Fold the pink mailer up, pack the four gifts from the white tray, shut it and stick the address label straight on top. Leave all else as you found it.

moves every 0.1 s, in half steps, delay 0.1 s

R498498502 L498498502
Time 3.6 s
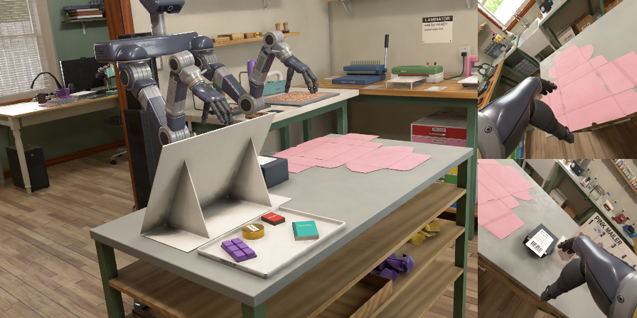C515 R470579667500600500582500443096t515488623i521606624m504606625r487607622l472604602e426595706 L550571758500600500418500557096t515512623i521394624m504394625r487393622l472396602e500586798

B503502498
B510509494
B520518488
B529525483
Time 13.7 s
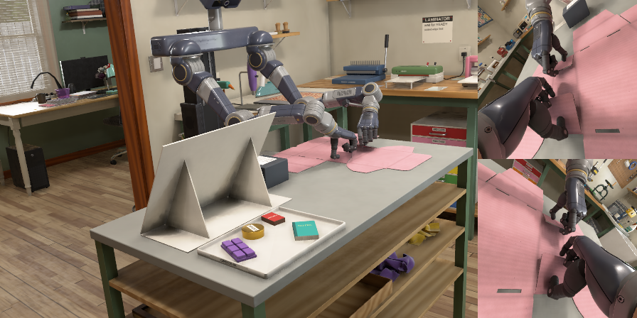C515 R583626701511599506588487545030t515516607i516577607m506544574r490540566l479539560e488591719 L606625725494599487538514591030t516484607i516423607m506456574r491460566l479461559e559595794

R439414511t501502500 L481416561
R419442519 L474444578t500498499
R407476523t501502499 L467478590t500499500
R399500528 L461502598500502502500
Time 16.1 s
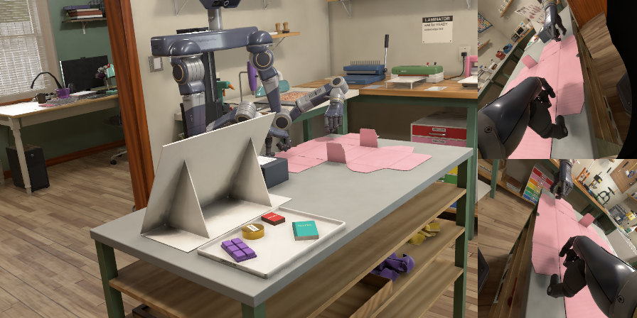C515 R524627719512599506588487545025t516519606i516575607m506544574r490540566l479539560e446616744 L583626782494599487539514591026t516482607i516425607m506456574r491460566l479461559e535613826

R502518502 L494520500
R507510510 L492508492
R509502514 L487502489
R509500512 L487502489t501500500
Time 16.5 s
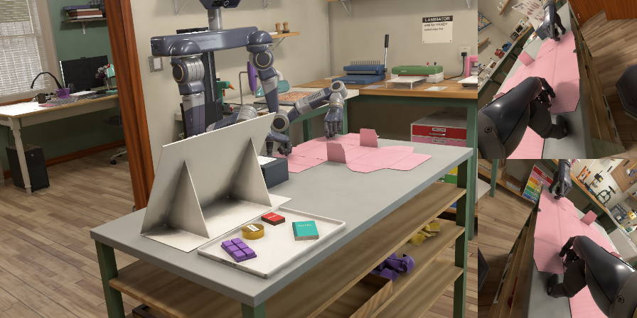C515 R525630720512599506588487545026t515519606i516575607m506544574r490540566l479539560e445616745 L582630782494599487538514591026t516482606i516425607m506456574r491460566l479461559e532614826

R507498510t501500500 L489500491
R506492508t502501500 L488494493
R506484508 L488484493t502497499
R507474510 L487474491
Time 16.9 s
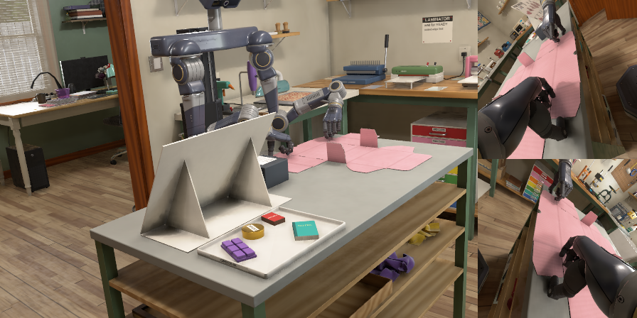C515 R526630720511599506588487545028t515516608i516575607m506544574r490540566l479539560e445616745 L581630781495599488538513592029t515484608i516425607m506456574r491460566l479461559e531614826

R507466514t503504498 L487466491t503495498
R511460519t503505497 L481458485
R517454523t504506497 L477454479t503494497e514496505
R524454533t504507497 L468458470t504494497
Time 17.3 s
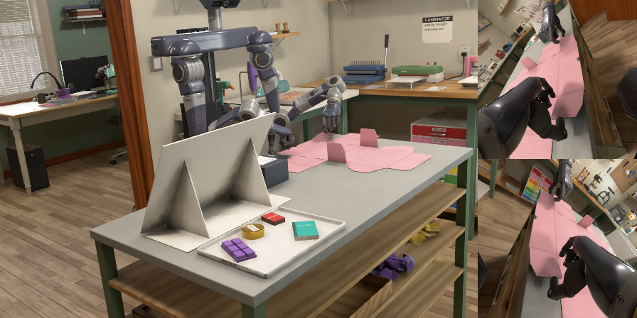C515 R528623721512599506588487545029t514515608i516575607m506544574r490540566l479539560e448615742 L580622780495599488538513591029t514485608i516425607m506456574r491460566l479461559e534614826

R530458540t504506497 L462466462t504494498
R539470548t504504498 L455478452
R543484548 L453490451t503499500
R539504544t502499500 L455510452
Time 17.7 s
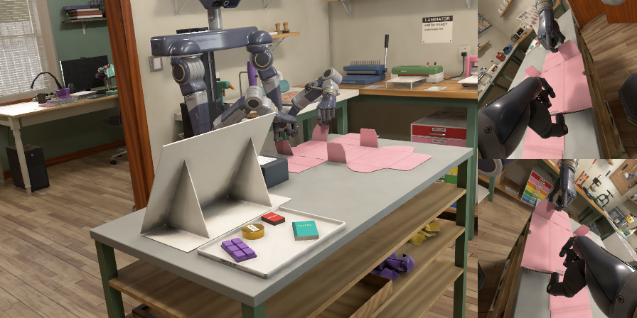C515 R534613729512599506588487546022t518522604i516575607m506544574r490540566l479539560e454614738 L573613772495599488538513591023t517478604i516425607m506456574r491460566l479461559e536613825

R532526538t501498501 L462532460t501502501
R524550529t500496502 L470548474t499503501
R517562521t499495502 L479552485t499503501
R507554512t498497502 L488548493t498502501
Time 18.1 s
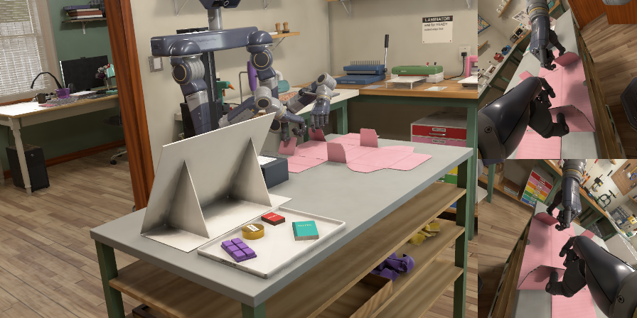C515 R542619737511599506588487545023t519521605i516575607m506544574r490540566l479539560e455614739 L565620764494599488538514591024t519479605i516425607m506456574r491460566l479461559e528615824

R498546504t498498501 L496540496m500501500
R498530502 L500526498t499501501
R498518502t499500500 L500516500t499501501
R496510500t499499500 L500508502
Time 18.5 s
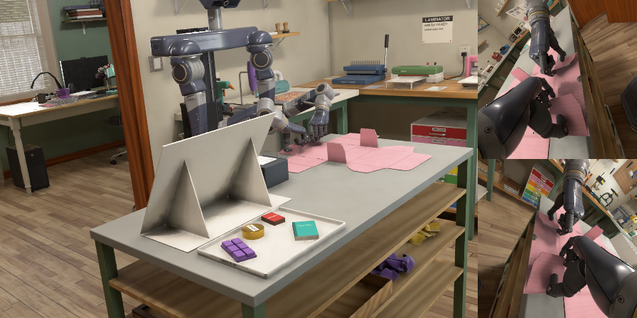C515 R543628739512599506588487545026t517519606i516576607m506544574r490540566l479539560e450615742 L564628762494599487538514591025t517481606i516425607m506457574r491460566l479461559e522616825

R498504500t498496501i500502499 L500502502t498504501i500498500
R498486500t498495502 L500486500t498505501
R494462498t499497501i500499499 L502464500t499503501i500501500
R482426495t501503500i501496500m500500499l500500499 L510430497i500501500
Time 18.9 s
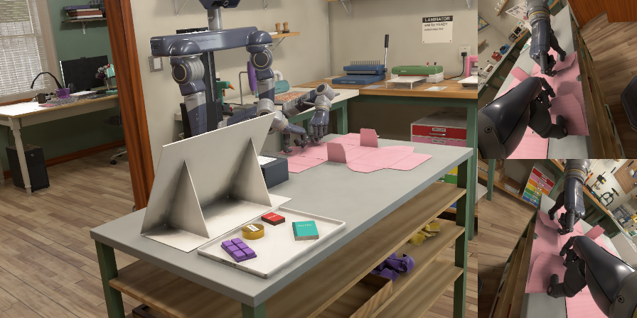C515 R543628739511599506588487545028t515517607i516578607m506544574r490540566l479539560e450615742 L564628762494599488538514591028t515483607i516423607m506457574r491460566l479461559e522616825

R467398490t502507498i501493499m500500497r500500498l500500498 L517406489
R451392483t501507499i501494499r500500497l500500497 L527400480t501498499
R441402479t500499500i499501500m500500501r500500501l500500501 L533408474e608462490
R459440486i499504501 L521444483
